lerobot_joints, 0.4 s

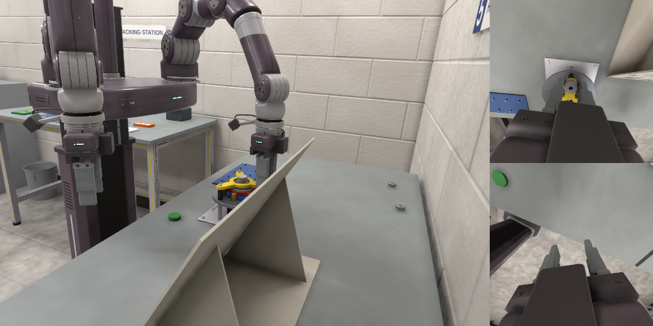R joints 31 14 43 113 1 9 -76, 295 -327 147, 0 0 -100, 70 -72 0, 50. L joints -22 48 27 70 -1 36 25, 491 15 115, 0 1 -100, 5 -100 -1, 31. Torso joints 801. Base. Camera 842 -679 409, -49 82 -31, 85 52 4
{"right_j1.pos": 30.6, "right_j2.pos": 14.5, "right_j3.pos": 43.4, "right_j4.pos": 113.1, "right_j5.pos": 1.1, "right_j6.pos": 8.8, "right_j7.pos": -75.8, "right_grip.pos": 53, "left_j1.pos": -22.1, "left_j2.pos": 47.6, "left_j3.pos": 26.7, "left_j4.pos": 70.4, "left_j5.pos": -0.6, "left_j6.pos": 35.6, "left_j7.pos": 25.4, "left_grip.pos": 33, "t1.pos": 800.6, "forward.pos": 0.0, "left.pos": 0.0, "turn_left.pos": 0.0}

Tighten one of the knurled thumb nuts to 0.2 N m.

{"right_j1.pos": 30.6, "right_j2.pos": 14.5, "right_j3.pos": 43.4, "right_j4.pos": 113.1, "right_j5.pos": 1.2, "right_j6.pos": 8.8, "right_j7.pos": -75.8, "right_grip.pos": 53, "left_j1.pos": -21.9, "left_j2.pos": 47.6, "left_j3.pos": 26.7, "left_j4.pos": 70.4, "left_j5.pos": 0.3, "left_j6.pos": 35.8, "left_j7.pos": 36.0, "left_grip.pos": 2, "t1.pos": 800.5, "forward.pos": 0.0, "left.pos": 0.0, "turn_left.pos": 0.0}
